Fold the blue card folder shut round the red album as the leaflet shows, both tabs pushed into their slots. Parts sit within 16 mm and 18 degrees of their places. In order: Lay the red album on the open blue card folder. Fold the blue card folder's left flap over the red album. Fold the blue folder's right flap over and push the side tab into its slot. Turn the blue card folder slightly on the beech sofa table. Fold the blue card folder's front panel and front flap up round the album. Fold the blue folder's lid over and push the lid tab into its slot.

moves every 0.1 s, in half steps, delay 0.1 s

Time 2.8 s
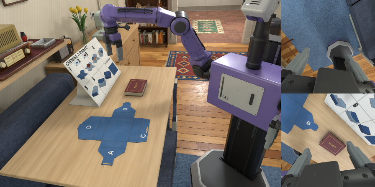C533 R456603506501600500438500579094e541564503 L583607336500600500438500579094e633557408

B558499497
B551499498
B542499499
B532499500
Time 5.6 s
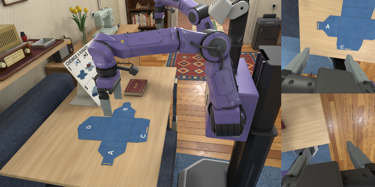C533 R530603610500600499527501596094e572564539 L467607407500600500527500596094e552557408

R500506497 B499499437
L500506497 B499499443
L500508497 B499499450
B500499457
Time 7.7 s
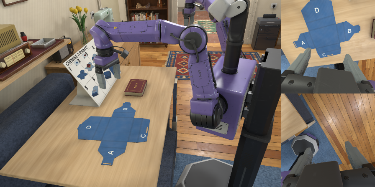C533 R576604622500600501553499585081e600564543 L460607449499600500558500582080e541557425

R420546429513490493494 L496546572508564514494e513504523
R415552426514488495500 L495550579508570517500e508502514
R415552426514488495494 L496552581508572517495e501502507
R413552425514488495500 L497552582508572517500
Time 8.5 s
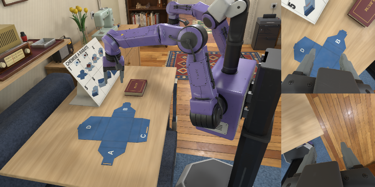C533 R547619597506598518542481589058e585563515 L459621475486598515598512514057e541558429

R413552428513488496494e511496479 L503548585509574516494
R420550424513490496500e512494483 L501546586511574517500
R429550416513490496494e513494485 L500548585509572519494
R439552406511492495500e516492485 L499548583509572519500
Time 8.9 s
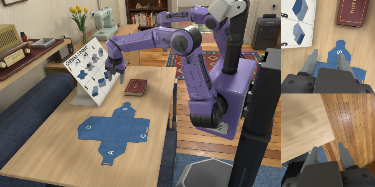C533 R534626586507596525536474590052e585563509 L459628488486596524595520477052e535560429

R445552401510492496495e516494488 L500548582508572517495
R451552398509492497500e512494492 L502546584509572516500
R451552398509492497494e506496497 L504548584509572516494
R451552395509492497500e498500504 L504548584511572517500
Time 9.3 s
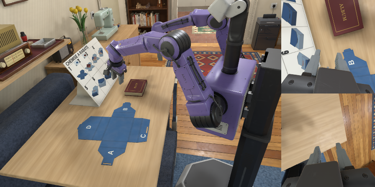C533 R523634567508594533530466589035e587562507 L459635504490593535571531437034e526563430

R451552395509492497494e490504510 L506550582511572517494
R451552395509492497500e481510512 L506548579509572516500
R451550395507492496495e473514515 L506548579509572516495
R451550395507492496500e463520516 L504548581508572517500
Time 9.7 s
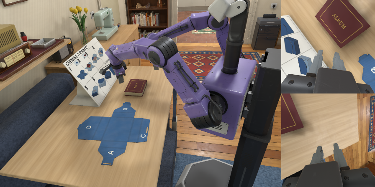C533 R516641552508592539526461588029e586562507 L460642517497591542539539417029e515570433

R454548401507494496500e458524520 L503548577509568516500
R468538431506496497500e466520546 L501536554508548512500
R484524466e479514574 L501522527
Re490512594 L500510508503508503500
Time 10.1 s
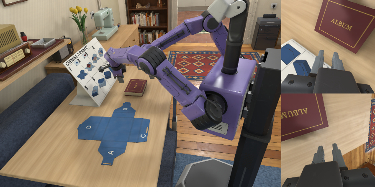C533 R507648534509589544521455587024e580566511 L460649530507589545499545411024e506581439

Re494518602
R500508500500498500503e492526600 L501508501500500500503
R491516484503498500500e482530566 L501516513500510503500
R480526458504496499495e467530514 L503526533503528506500
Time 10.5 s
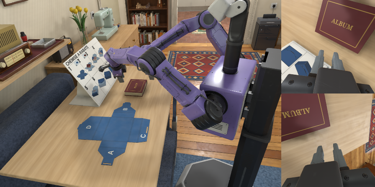C533 R507648533509590544521455587027e578569527 L461649531507589546497546411027e505582440

R479528451 L504528537504532507495
R484522466503498500500 L501522524504522504500
hold
hold
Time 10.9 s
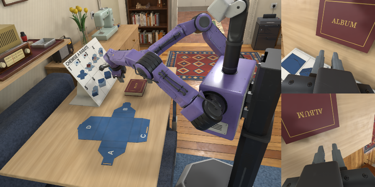C533 R504651527509588546519453586022e573573528 L461652536511588546482547414022e503588443

hold
hold
hold
hold
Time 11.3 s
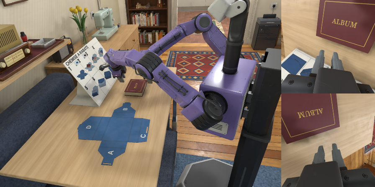C533 R504651527508589546519454586022e573573528 L461652536511588546481547414022e503588444

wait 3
R500510500 L500510500
R500514500 L501514501
R500516500
hold
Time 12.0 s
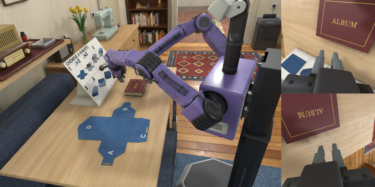C533 R504651527508589546519454586022e573573528 L461652536511588546481547414022e503589444

hold
hold
R496522498 L499522499
R493536498 L496536496499502501500
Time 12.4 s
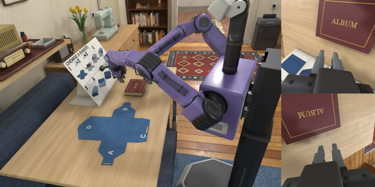C533 R504652527508589546519454586022e573573528 L461653536511588546481547414022e503589444

R490550498 L496548496
R490554498 L497554494
R493554498 L500552497
R497548500e483518505 L503546500
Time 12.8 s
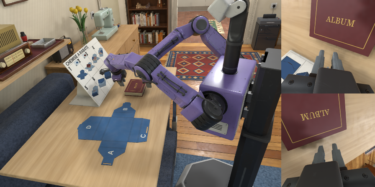C533 R503659527509588546519453586022e570576527 L460659535511589545480547414022e502591444

R500534500 L503534500
hold
hold
hold
